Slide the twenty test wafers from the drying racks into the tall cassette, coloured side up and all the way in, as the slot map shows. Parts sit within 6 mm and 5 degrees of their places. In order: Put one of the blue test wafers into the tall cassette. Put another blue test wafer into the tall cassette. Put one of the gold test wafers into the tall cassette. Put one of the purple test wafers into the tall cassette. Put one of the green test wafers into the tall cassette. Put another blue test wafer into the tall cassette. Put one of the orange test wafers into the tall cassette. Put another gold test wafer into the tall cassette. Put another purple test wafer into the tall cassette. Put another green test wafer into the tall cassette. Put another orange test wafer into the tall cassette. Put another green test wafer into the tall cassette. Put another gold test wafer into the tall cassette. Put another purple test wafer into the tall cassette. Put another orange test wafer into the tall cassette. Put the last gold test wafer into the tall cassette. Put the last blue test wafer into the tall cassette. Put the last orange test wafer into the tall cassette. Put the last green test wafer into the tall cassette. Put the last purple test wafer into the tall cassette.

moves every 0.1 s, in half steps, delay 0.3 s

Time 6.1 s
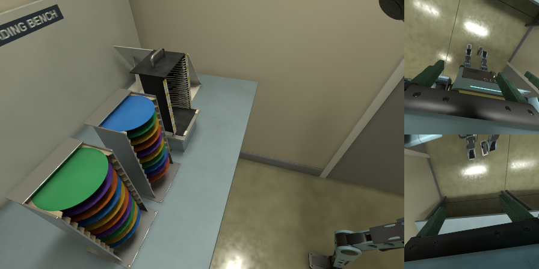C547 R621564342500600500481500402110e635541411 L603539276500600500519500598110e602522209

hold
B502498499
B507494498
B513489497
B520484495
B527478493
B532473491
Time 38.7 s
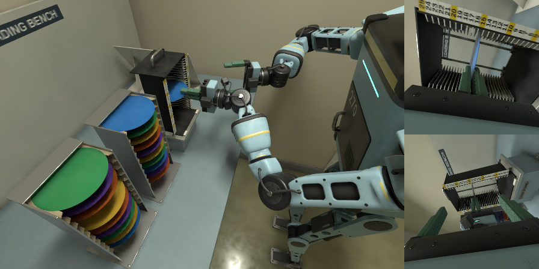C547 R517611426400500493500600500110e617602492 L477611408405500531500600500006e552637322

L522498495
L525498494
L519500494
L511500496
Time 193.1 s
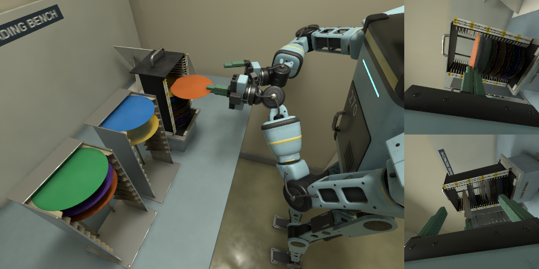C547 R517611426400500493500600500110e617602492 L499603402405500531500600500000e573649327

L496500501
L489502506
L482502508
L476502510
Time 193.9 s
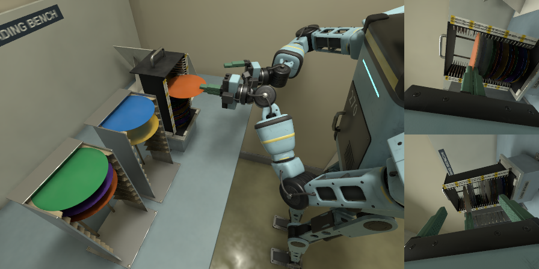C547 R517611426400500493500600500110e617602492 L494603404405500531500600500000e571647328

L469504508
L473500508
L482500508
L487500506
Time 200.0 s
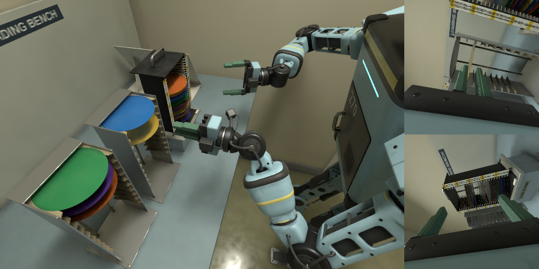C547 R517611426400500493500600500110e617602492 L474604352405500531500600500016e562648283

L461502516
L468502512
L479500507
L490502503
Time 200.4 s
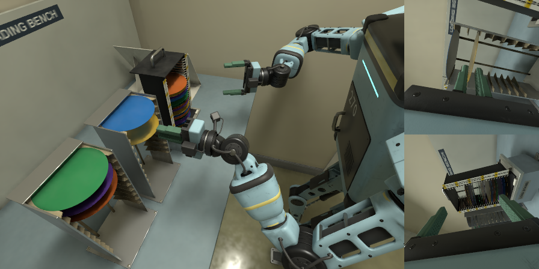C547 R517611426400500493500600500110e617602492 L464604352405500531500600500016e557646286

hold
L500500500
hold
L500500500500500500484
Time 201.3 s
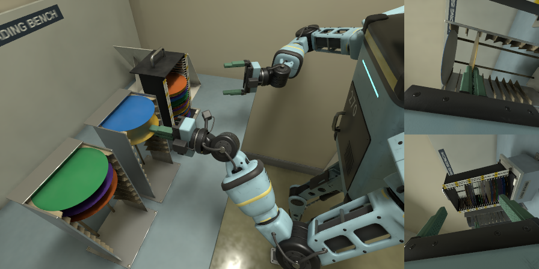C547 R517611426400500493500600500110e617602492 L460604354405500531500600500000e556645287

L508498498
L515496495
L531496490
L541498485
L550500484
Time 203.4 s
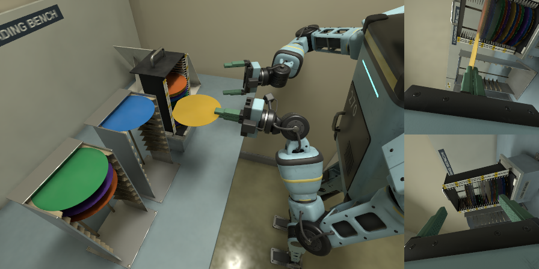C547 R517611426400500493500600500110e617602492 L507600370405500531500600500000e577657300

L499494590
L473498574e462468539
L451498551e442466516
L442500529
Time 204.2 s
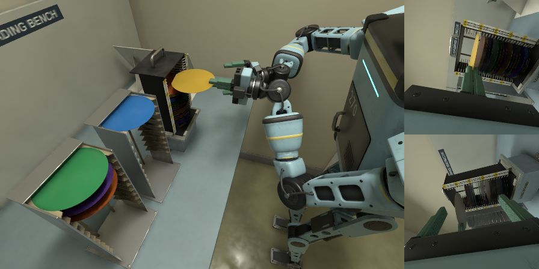C547 R517611426400500493500600500110e617602492 L502596401405500531500600500000e569647327

hold
hold
hold
L496500501
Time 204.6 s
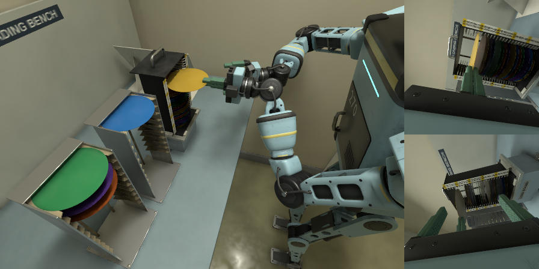C547 R517611426400500493500600500110e617602492 L497596402405500531500600500000e566645327

L493500504
L483500507
L474500510
L466500511
L464500511
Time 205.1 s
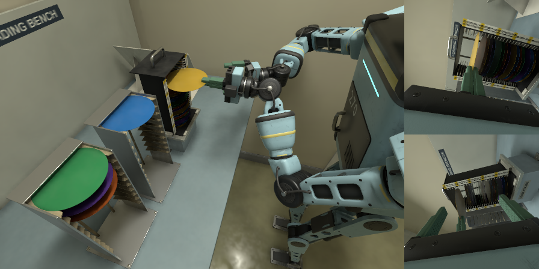C547 R517611426400500493500600500110e617602492 L496596403405500531500600500000e566644328

L465500509
L466498511
L464498511
L464498511
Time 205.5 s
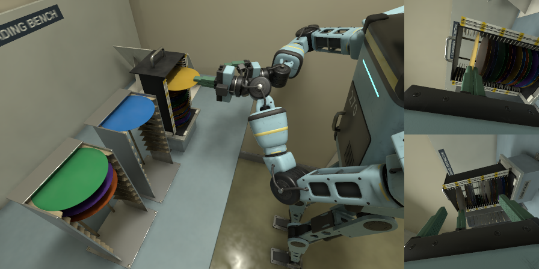C547 R517611426400500493500600500110e617602492 L488596405405500531500600500000e562641329

L468500510
L473502508
L483502507
L491502505
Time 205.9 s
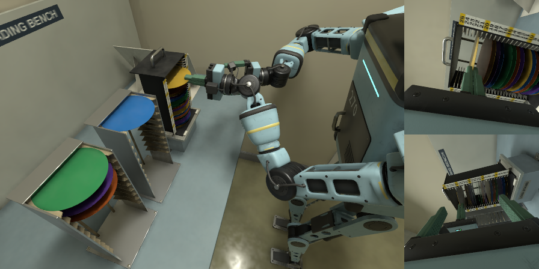C547 R517611426400500493500600500110e617602492 L480596408405500531500600500000e559638331

hold
L498500501
hold
hold
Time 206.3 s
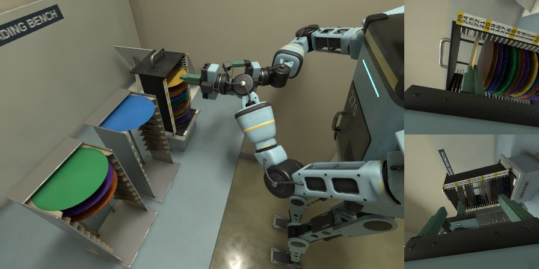C547 R517611426400500493500600500110e617602492 L478597409405500531500600500000e558637332

L500500500500500500514
L500500500500500500510
hold
hold
hold
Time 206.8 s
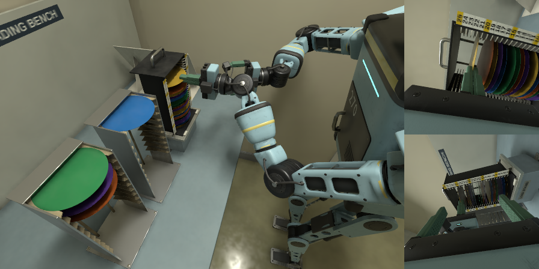C547 R517611426400500493500600500110e617602492 L478596409405500531500600500010e558636332

hold
L506500498
L513500496
L520500491
L526500490
L525500492
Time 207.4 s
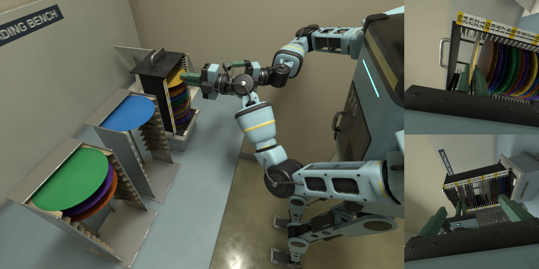C547 R517611426400500493500600500110e617602492 L479596408405500531500600500010e558637332

L518500497
L508500500
L502500499
hold
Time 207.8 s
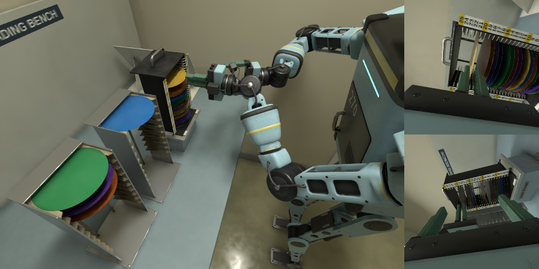C547 R517611426400500493500600500110e617602492 L484596407405500531500600500010e560639330

hold
L509500495
L520500490
L533500477
L536498461501500502506e510522472
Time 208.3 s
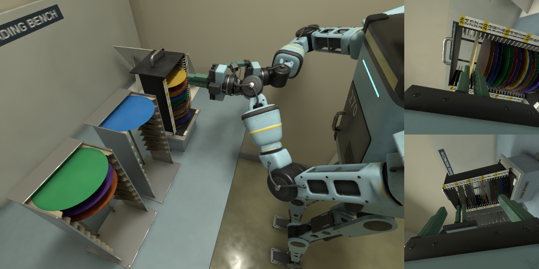C547 R517611426400500493500600500110e617602492 L485596406405500531500600500010e561640330

L521498433
L498494408
L479492400
L469490401
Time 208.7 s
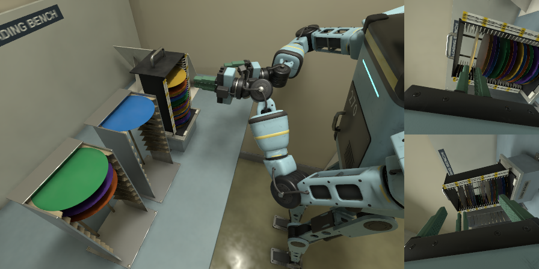C547 R517611426400500493500600500110e617602492 L491596398405500531500600500016e563645323

L467484401
L470482398
L472484398
L469486401
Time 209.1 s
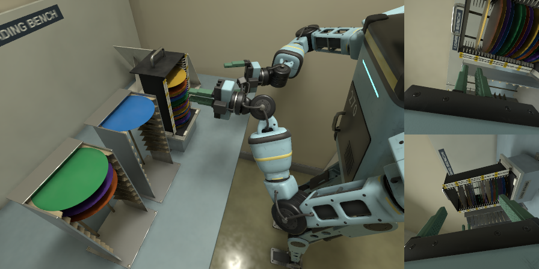C547 R517611426400500493500600500110e617602492 L486594376405499531499600500016e560647307

L454490414
L439494433
L436498463
L441500493
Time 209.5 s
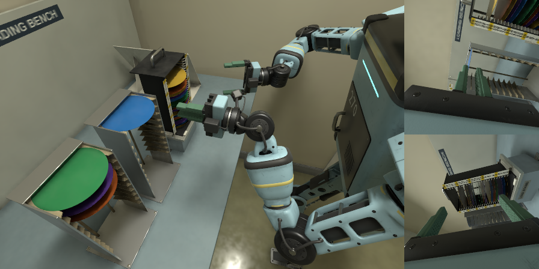C547 R517611426400500493500600500110e617602492 L478591355405499531500600500016e557646290

L449502510
L455500516
L466500513
L478500509
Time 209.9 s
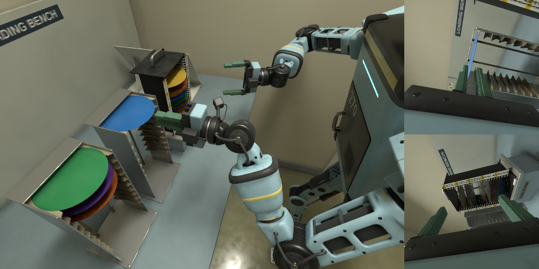C547 R517611426400500493500600500110e617602492 L467591351405499531499600500016e553642286

L489500506
hold
hold
L500500500500498500484
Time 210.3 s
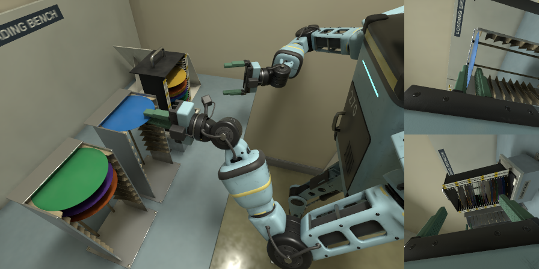C547 R517611426400500493500600500110e617602492 L460591354405499531499600500016e549639289

hold
hold
hold
hold
hold
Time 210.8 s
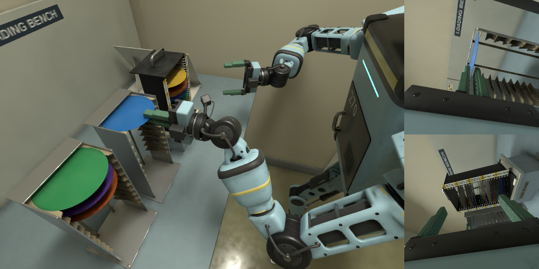C547 R517611426400500493500600500110e617602492 L460591354405499530499600500000e549640290

L508500498
L517498495
L530498488
L541498485
L550498484
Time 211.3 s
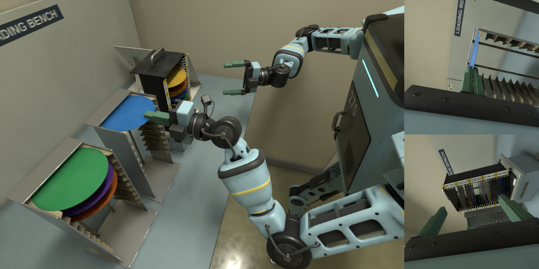C547 R517611426400500493500600500110e617602492 L461591353405500530500600500000e550640289

L556500485
L562502483
L565502480
L571500480
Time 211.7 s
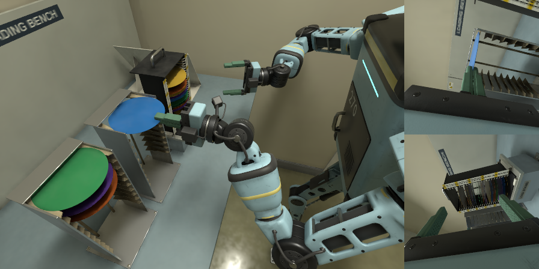C547 R517611426400500493500600500110e617602492 L470590350405499530499600500000e554643285

L576498487
L575498506
L572498528
L561500561
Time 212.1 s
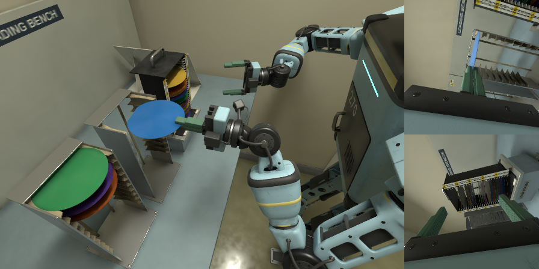C547 R517611426400500493500600500110e617602492 L485591346405499530500600500000e561647281

L548502587
L538504599
L532504601
L530504604
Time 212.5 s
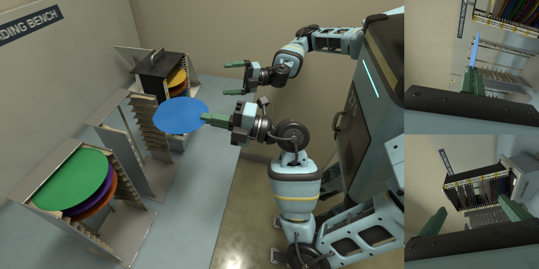C547 R517611426400500493500600500110e617602492 L500590355405499530499600500000e565651294

L531504606500502500500
L527502605
L515502602
L492498587
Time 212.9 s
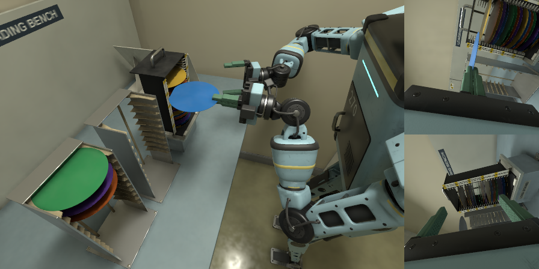C547 R517611426400500493500600500110e617602492 L507591377405500530500600500000e567650313

L467498567
L451498543
L447498525
L460500513
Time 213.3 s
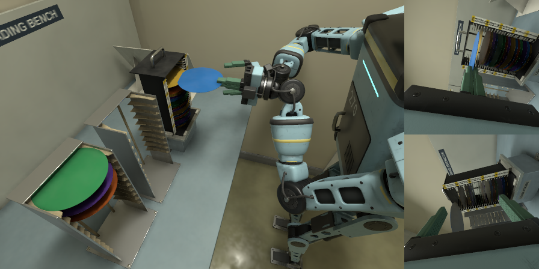C547 R517611426400500493500600500110e617602492 L508591397405499530499600500000e567646327

L476502503
L489502499
hold
hold
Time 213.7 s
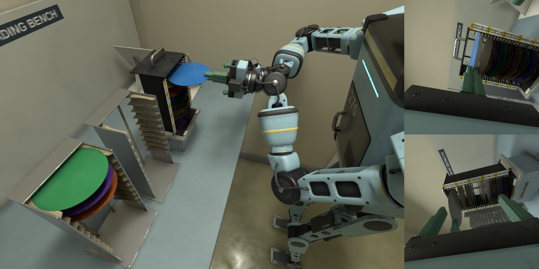C547 R517611426400500493500600500110e617602492 L498591402405500531500600500000e563642329

L496500501
L492502502
L483502505
L473502506
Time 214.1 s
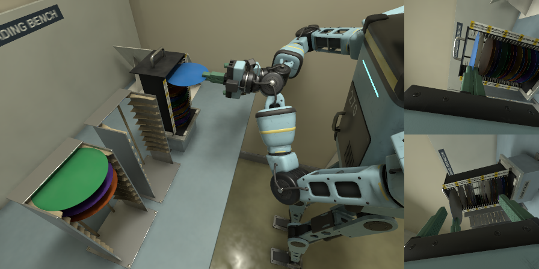C547 R517611426400500493500600500110e617602492 L497591402405500531500600500000e563642329

L469500508
L469500508
L468500512
L464502513
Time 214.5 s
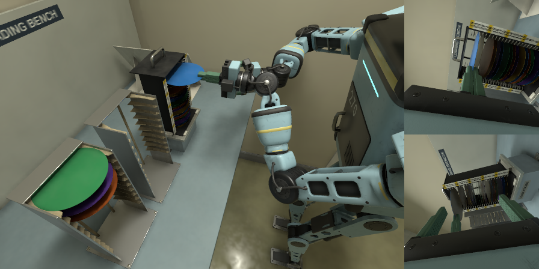C547 R517611426400500493500600500110e617602492 L493592403405500531500600500000e562641329

L464502513
L466502513
L470502512
L471500509
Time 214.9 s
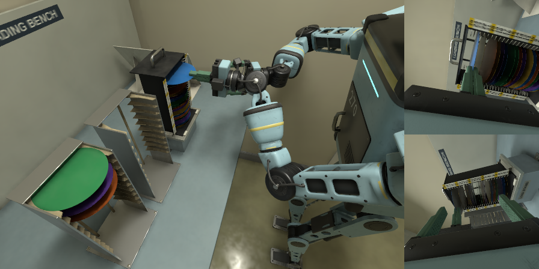C547 R517611426400500493500600500110e617602492 L485592406405500531500600500000e558638331

L479500507
L487500504
hold
hold
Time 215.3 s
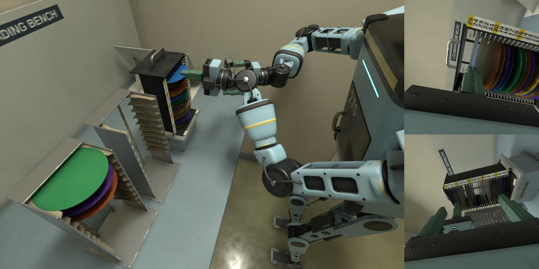C547 R517611426400500493500600500110e617602492 L479592408405500531500600500000e556635332

hold
L500502500500500500514
L500502500500500500510
hold
L499500498
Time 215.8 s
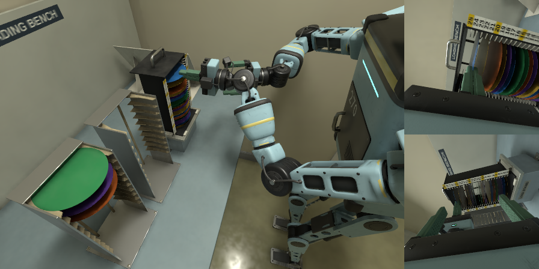C547 R517611426400500493500600500110e617602492 L478592409405500531500600500000e555634332

hold
hold
hold
L504500499
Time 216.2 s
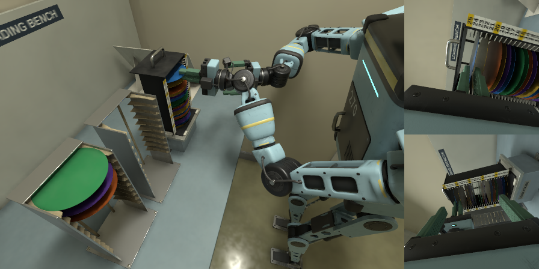C547 R517611426400500493500600500110e617602492 L478592408405500531500600500010e555635332

L510500497
L521498493
L528496489
L524498490
L515502493
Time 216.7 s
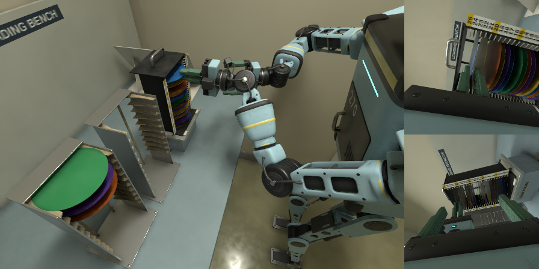C547 R517611426400500493500600500110e617602492 L479592408405500531500600500010e556635332

L508502498
L502500499
hold
hold
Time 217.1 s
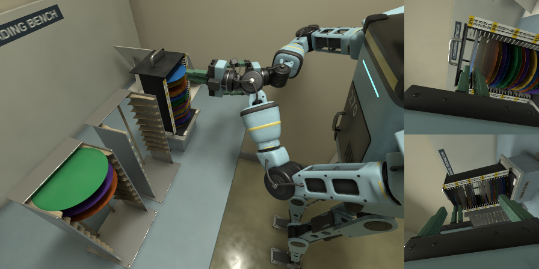C547 R517611426400500493500600500110e617602492 L484592406405500531500600500010e558638330

L510500497
L518500492
L531500480
L539500463500500500506
L526500437e505526455
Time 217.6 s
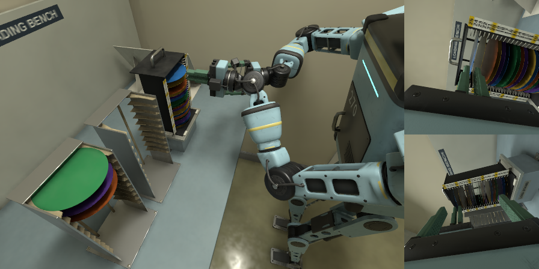C547 R517611426400500493500600500110e617602492 L485592406405500531500600500010e558638330

L505502415
L484506402
L473508401
L468512405
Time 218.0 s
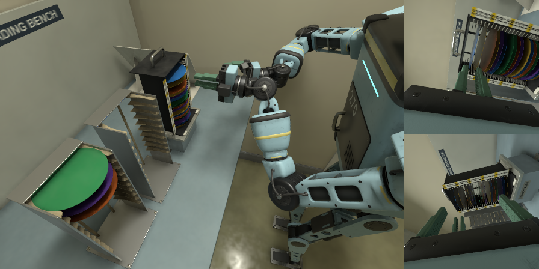C547 R517611426400500493500600500110e617602492 L491592393405500531500600500016e560644321

L468514405
L468516405
L470518405
L470520405
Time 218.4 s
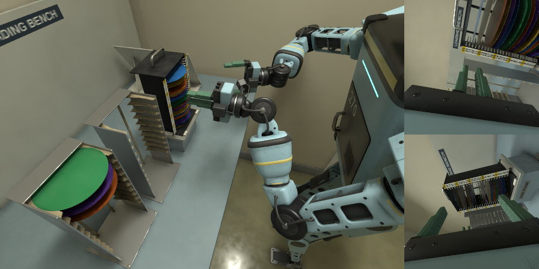C547 R517611426400500493500600500110e617602492 L485595372405500531500600500016e559647303

L469520401
L469520403
L468520405
L466518406
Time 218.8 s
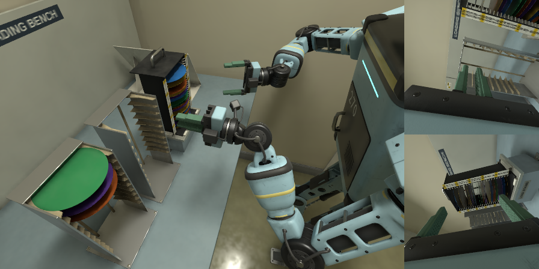C547 R517611426400500493500600500110e617602492 L478599351405500531500600500016e561648282

L466516404
L465516402
L464514400
L462506399
